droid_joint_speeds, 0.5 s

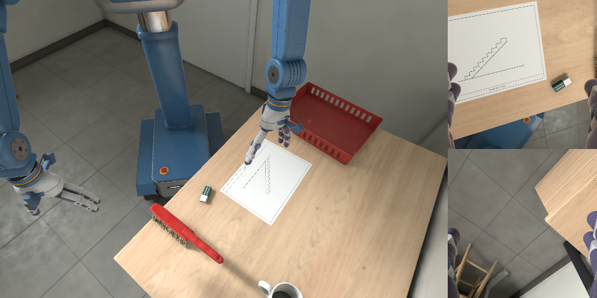R joints 103 0 56 0 -45 -90, 672 -225 199, 3 0 -100, 0 100 0, 126, tips 0 -75 146, 12 74 147, -12 74 147. L joints 121 23 96 -3 -14 103, 572 325 210, 20 -12 -97, 50 -84 21, 126, tips 0 75 145, 12 -74 147, -12 -74 147. Torso joints 752. Camera 997 153 799, -60 6 -80, 13 99 -2

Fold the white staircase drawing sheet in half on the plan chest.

[0.00, 0.00, 0.00, 0.00, 0.00, 0.00, 0.00, 0.000, 0.000, 0.000, 0.000, 0.000, 0.000, 0.000, 0.000, 0.000, -0.05, -0.01, -0.13, -0.54, -0.36, 0.85, 0.00, 0.000, 0.000, 0.000, 0.000, 0.000, 0.000, 0.000, 0.000, 0.000, 0.000]
